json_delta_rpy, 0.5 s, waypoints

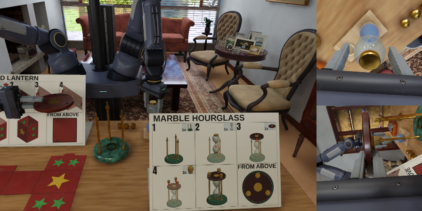R 493 -91 229, -9 100 0, -1 0 -100, 12. L 341 312 143, 0 0 -100, -69 -72 0, 71. Base. Camera 1221 332 615, -89 0 -46, -2 100 3

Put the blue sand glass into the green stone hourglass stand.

{"right": {"position": {"x": 0.4, "y": 0.0, "z": 0.1}, "rotation": {"roll": 0.1, "pitch": 0.0, "yaw": 0.0}, "grip": 0.00}, "left": {"position": {"x": 0.1, "y": -0.3, "z": -3.5}, "rotation": {"roll": -0.2, "pitch": 0.2, "yaw": 0.0}}, "base": {"forward": 0.1, "left": 0.0, "turn_left": 0.0}}
